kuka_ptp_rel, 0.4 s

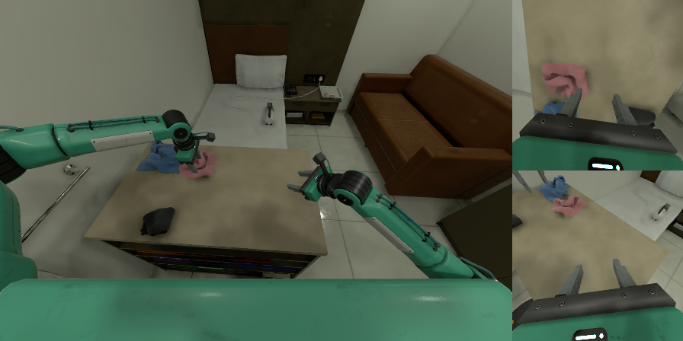R joints 16 44 -31 135 37 -66 2, 502 -146 1006, 60 48 -64, 73 -66 19, 58. L joints 89 48 -102 104 79 -74 -34, 602 244 986, 14 0 -99, -99 4 -14, 59. Torso joints 718. Base. Head 0 50. Camera 132 0 1504, 64 0 -77, 0 -100 0

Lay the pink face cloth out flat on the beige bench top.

R: PTP_REL {A1 -5.69, A2 -8.05, A3 2.10, A4 -1.11, A5 -9.29, A6 5.29, A7 9.00}
L: PTP_REL {A1 -1.11, A2 -4.90, A3 0.08, A4 -13.06, A5 1.90, A6 -2.07, A7 -9.74}
